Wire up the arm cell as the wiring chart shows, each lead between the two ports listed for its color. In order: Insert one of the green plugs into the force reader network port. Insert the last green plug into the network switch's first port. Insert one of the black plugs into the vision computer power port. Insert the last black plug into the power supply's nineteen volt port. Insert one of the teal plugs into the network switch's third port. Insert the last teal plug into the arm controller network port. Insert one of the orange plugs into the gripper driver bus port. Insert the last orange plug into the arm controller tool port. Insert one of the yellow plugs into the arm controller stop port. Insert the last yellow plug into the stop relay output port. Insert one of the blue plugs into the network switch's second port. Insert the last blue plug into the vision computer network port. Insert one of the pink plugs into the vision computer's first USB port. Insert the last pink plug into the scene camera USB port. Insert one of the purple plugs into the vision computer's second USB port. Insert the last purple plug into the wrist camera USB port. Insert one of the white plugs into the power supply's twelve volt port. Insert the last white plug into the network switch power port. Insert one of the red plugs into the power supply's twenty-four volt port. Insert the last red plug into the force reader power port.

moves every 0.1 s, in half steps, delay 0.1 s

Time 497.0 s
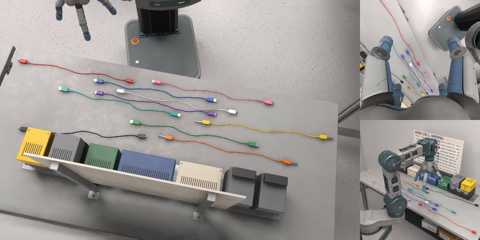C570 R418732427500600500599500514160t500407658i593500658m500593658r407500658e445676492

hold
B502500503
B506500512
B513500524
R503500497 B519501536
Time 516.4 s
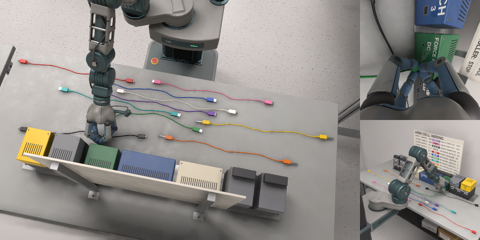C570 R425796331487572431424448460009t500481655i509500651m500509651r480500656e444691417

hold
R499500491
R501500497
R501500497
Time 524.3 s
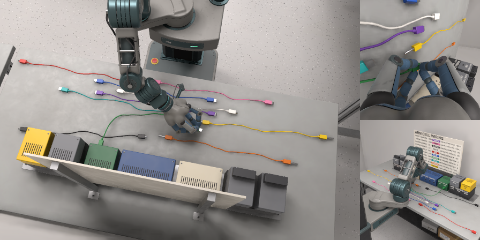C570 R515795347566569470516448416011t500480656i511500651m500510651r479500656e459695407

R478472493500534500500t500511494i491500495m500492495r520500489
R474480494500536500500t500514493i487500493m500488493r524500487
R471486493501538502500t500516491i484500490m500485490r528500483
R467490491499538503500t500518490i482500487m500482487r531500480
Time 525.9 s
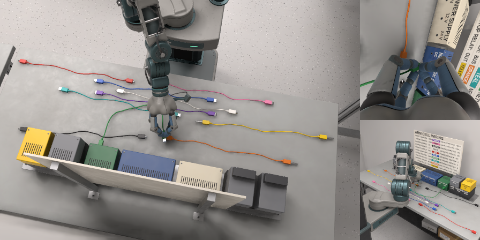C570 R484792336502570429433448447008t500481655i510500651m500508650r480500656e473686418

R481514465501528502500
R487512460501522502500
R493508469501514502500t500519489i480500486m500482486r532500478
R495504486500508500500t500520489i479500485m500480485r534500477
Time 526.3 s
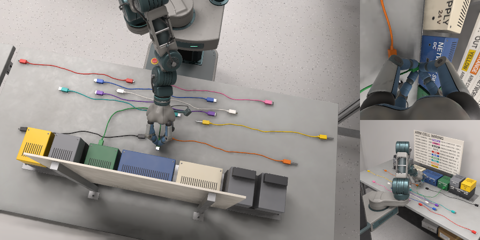C570 R480795328489570429425448460008t500481655i510500651m500508650r480500656e478690411

Rt500519490i480500486m500481487r533500478
Rt500513494i488500493m500488493r525501485
Rt500508497i495500498m500496498r517501491
R498500501501500502500t500507497i496500498m500497498r516501491
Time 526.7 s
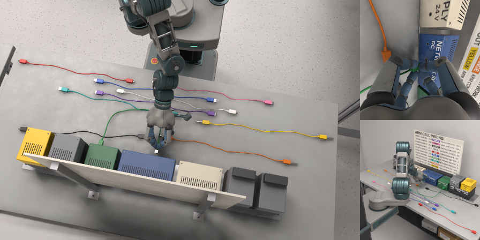C570 R479795327487570430424448462009t500480656i510500651m500508651r480500656e478690410

R494502502504500502500
R491502501t500509496r516501492
hold
hold
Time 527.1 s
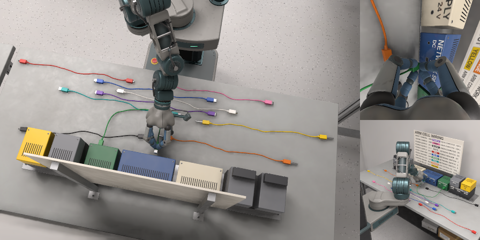C570 R478795327487571431424448461011t500479656i511500652m500509652r480500656e478690410

hold
R503498498499502496500
R507498495500502493500
R508498494499502491500
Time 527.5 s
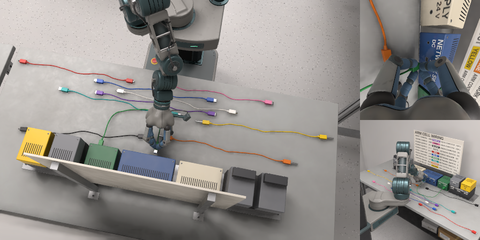C570 R479795327488571431423450462011t500479656i511500652m500509652r480500656e477690410

R508498494499502491500
R505498497498502494500
hold
hold
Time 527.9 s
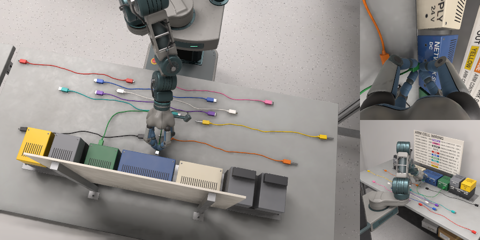C570 R480795326490571430420453463011t500479656i511500652m500509652r480500656e477690410

hold
R500500493
R500500486500498500500
R500502486
R498500490
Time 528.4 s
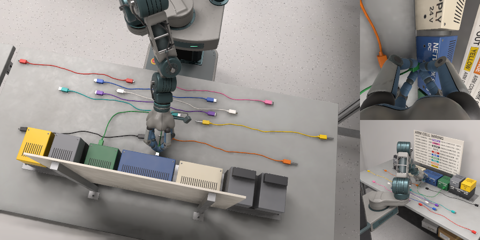C570 R480795324491571430420453463011t500479656i511500652m500509652r480500656e477690409

R498500490
R498500490
R499500491
R497500492
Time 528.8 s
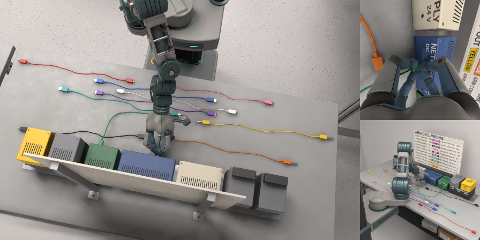C570 R480795322491571430420453462011t500479656i511500652m500509652r480500656e476691408

R498500494499500498500
Rt500512495i491500495m500492495r520499490
Rt500515493i487500492m500488493r523499487
Rt500517491i484500489m500485489r527499483
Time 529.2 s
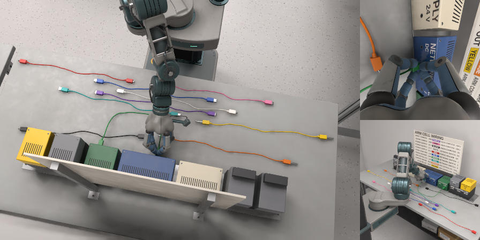C570 R479795322491571430420453463010t500479656i511500652m500509651r480500656e476691408

Rt500521488i480500485m500480486r532499479
R499500491t500523487i477500483m500478483r534499476
R497500485r534499476
R496500483r534499476
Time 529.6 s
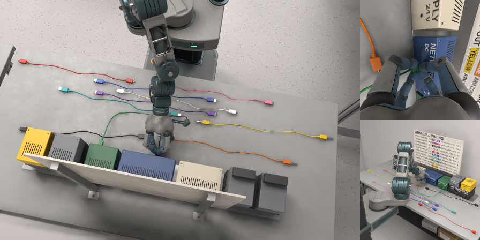C570 R479795321491571430420453462008t500480656i510500651m500507650r481500655e476691407

R496500483r534499476
R495500479
R496500476
R496500481
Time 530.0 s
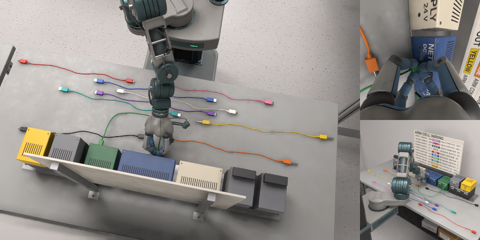C570 R479796319491572431420454462008t500480656i510500651m500508650r481500655e476692406

Rt500523486r533500477
R498498490
R499498496
R501498497
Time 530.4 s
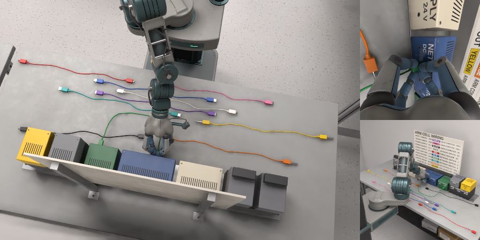C570 R479795319491571430420454462008t500480655i510500651m500507650r481500655e476692406

hold
R499498496
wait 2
R500498500
R501498504
R501498504
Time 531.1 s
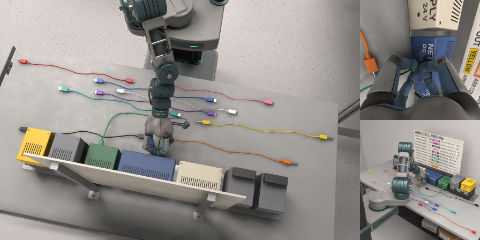C570 R479795319491571430420453463008t500480655i510500651m500507650r481500655e476691406

hold
hold
R501500502t500512494i488500492m500489492r518500490
R500500500t500499500i499500500m500501500r501500500
Rt500498500i502500500m500502500r498500500
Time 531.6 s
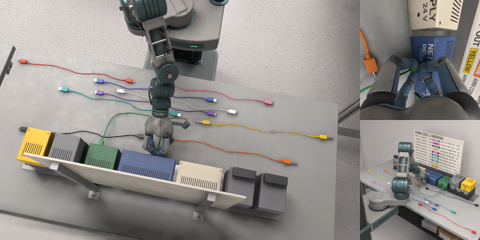C570 R479795319491571430420453463011t500479656i510500651m500509651r480500655e476692406

Rt500496500i504500500m500503500r496500500
R502500503t500495500i509500502m500509502r494500500
R502500506t500493501i513500504m500513504r492500501
R504500512i514500505m500514505r492500501
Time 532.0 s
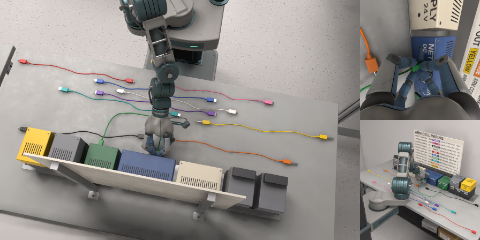C570 R479795320491571430420453463024t500473656i517500653m500516652r473500656e476691407

R503498518t500498501i515500505m500514505r497500501
R503486525500492500500i514500505m500513505r500500501
R501476533501482502500i506500502m500507502
R497470538501474502500i500500501m500502500
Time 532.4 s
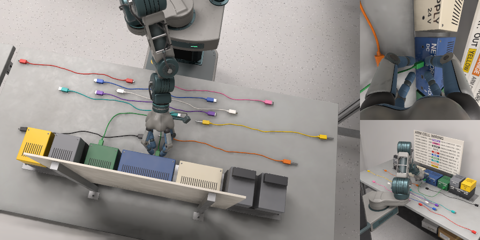C570 R480793326495571429423453458041t500471657i532500658m500531658r470500657e474688412

R494472541502468499500i497500499m500499499
R490478538502464499500
R483484536500462500500m500499500
R478490532500460500500
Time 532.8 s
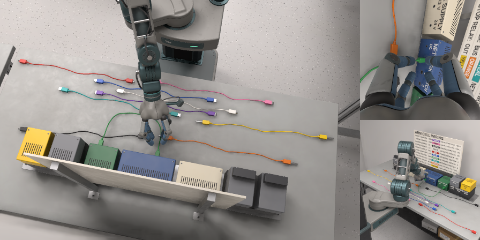C570 R478788334512571431436452440040t500471657i530500657m500530657r471500657e463684422

R475492527500460500500
R470496523499460498500
R469500522499460498500
R464500518499460498500
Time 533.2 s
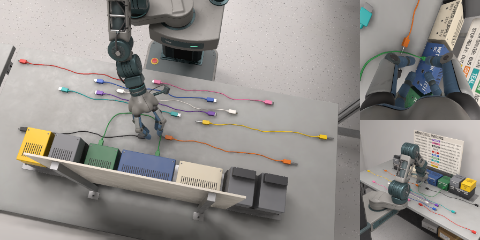C570 R473787340532571437456452424040t500471657i530500657m500530657r471500657e451686426

R463498516500460500500
R460500513500460500500
R458502510499462498500
R456502504499462498500
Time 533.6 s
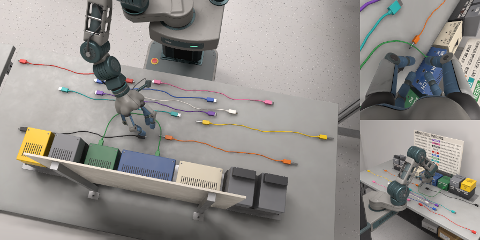C570 R465787343548571448480451415040t500471657i530500657m500530657r471500657e440691424

R457500501497462499500e448544478
R459500497498462501500
R461502496500462500500
R466504489499462498500
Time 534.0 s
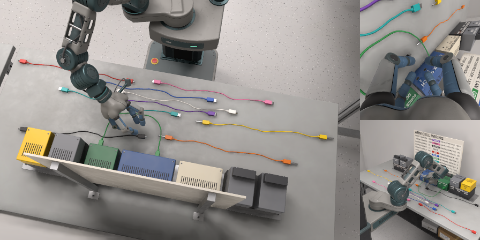C570 R457786343561570463505451413040t500471657i530500657m500530657r471500657e429700418

R469506487499462498500
R475508488499462498500
R481512486500462500500
R491520487500464500500
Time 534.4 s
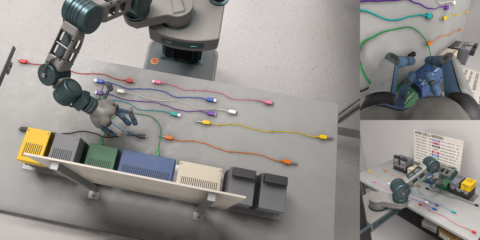C570 R451788341569570482529450419040t500471657i530500657m500530657r471500657e422713405

R502528489500468500500
R514534493499476498500e505546448
R520534494499482498500e513528459
R513520498500490500500
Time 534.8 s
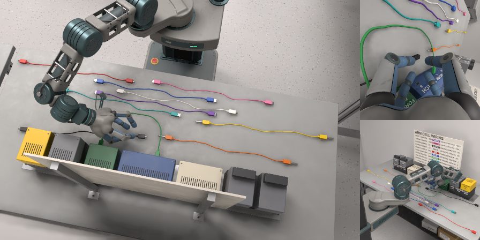C570 R452795340572569495544449426040t500471657i530500657m500530657r471500657e423723394

hold
R500500500
hold
R502500499
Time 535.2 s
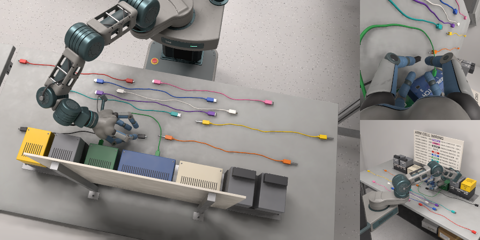C570 R453796340572569496545449427040t500471657i530500657m500530657r471500657e423724393

hold
R504502499
R516506499
R526512499e513482498
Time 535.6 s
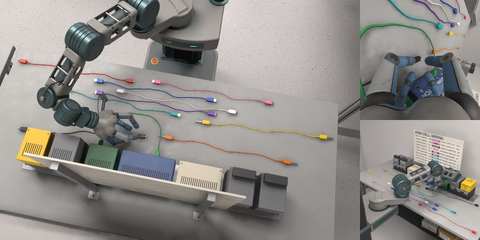C570 R455796340572569496545449427040t500471657i530500657m500530657r471500657e424723393

R530516498e517480496
R530520498
R524520500
R514518500
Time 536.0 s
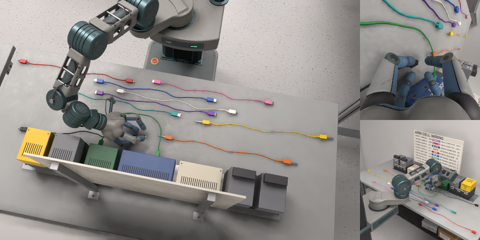C570 R461800340572569496545449427040t500471657i530500657m500530657r471500657e427720392

R509516499
R504512499
hold
hold
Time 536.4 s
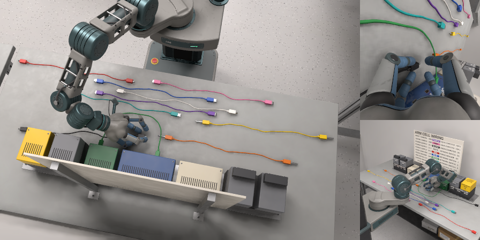C570 R462803340572570496545449427039t500472657i530500657m500530657r472500657e427721392

Rt500498500
Rt500504500i496500500m500495500r504500500
hold
Ri496500500
Rt500504500i496500500m500495500r504500500
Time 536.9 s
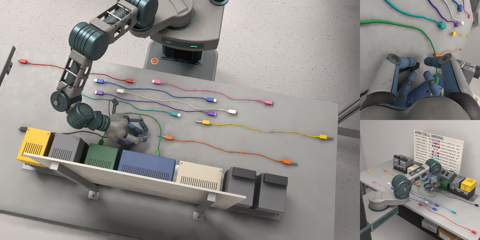C570 R462803340572570496545449427031t500475657i526500657m500525657r475500657e427721392

Ri496500500m500495500r504500500
Rt500503500i496500500
Rt500504498i493500497m500493497r507500497
Rt500514493i479500489m500480488r522500488
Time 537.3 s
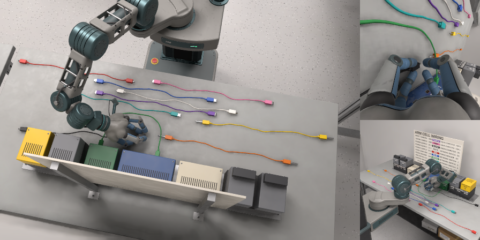C570 R462803340572570496545449427023t500478657i521500657m500520657r477500657e427721392

Rt500522487i469500479m500469479r534500478
Ri475500483r532500479
Ri482500487m500482487
Rt500520488i480500486m500480486r533500478
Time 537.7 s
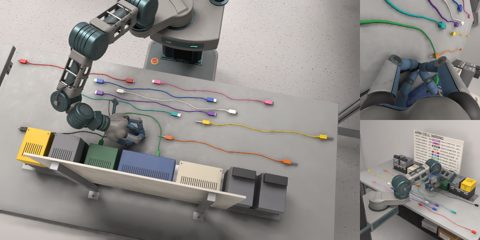C570 R462803340572570496545449427009t500480655i509500650m500508650r480500656e427721392

Rt500521488i479500485m500479485r534500477
Rr534500476
Ri479500484
R503492501500502500500
R503478501500508500500
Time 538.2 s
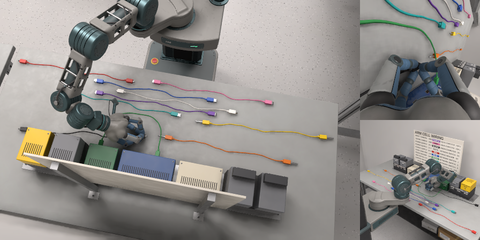C570 R462803340572570496545449427008t500481655i509500650m500508650r480500656e427720392

R509462499500516500500
R520448498500524500500
R534440496500530500500
R545434495500534500500
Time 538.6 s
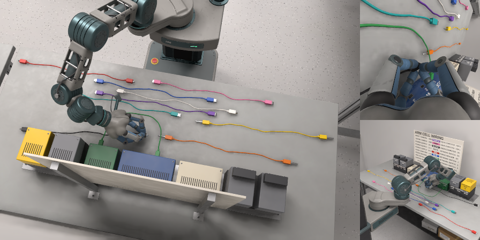C570 R465794339570570486534449421008t500481655i509500650m500508650r480500656e431707399

R559436493500536500500
R568440492500536500500
R576446491500536500500
R584450488500538500500
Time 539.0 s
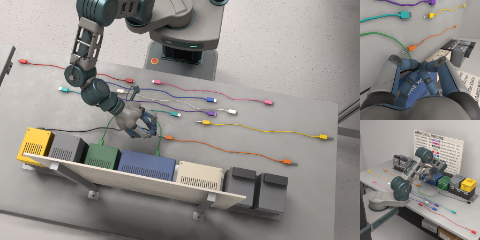C570 R478781337564570467512449415008t500481655i509500650m500508650r480500656e444691410

R591458488501538502500
R597464486501536502500
R602472483500536500500
R606480480500536500500
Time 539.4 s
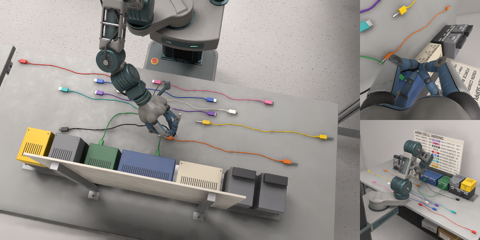C570 R498772333552570451488450414008t500481655i509500650m500508650r480500656e461681419

R608490481501536502500
R610498480501536502500
R609508478501536502500
R608518476498536501500e590506465
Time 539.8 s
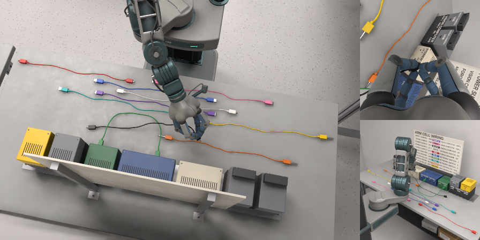C570 R521770329538571440466451420008t500481655i509500650m500508650r480500656e478678418

R605528476498538501500
R600536479499538503500
R597542479501538502500
R589548477500538500500
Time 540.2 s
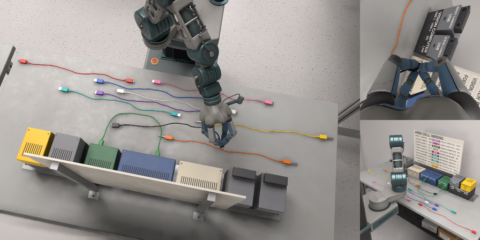C570 R542777324520571432446450432008t500481655i509500650m500508650r480500656e502682408

R578554475498540501500
R571556473499540503500
R562554470501536502500
R547548465501534502500
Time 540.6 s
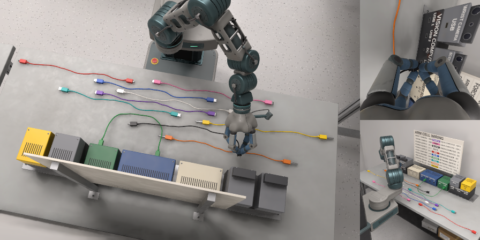C570 R558787318500571429429450450008t500481655i509500650m500508650r480500656e529693399

R528540463500530500500
R514528464500522500500
R502516472500514500500
R498508487
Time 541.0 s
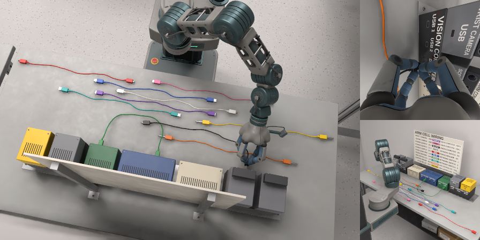C570 R563794310486571431421450465008t500481655i509500650m500508650r480500656e541702394

hold
hold
hold
R500500490501500502500
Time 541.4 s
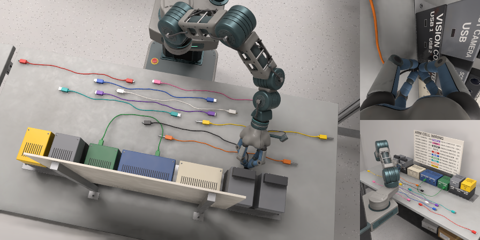C570 R563795309485571431420450466008t500481655i509500650m500508650r480500656e541702393

R500500483
R499502484
R499500488r535500475
R499498491
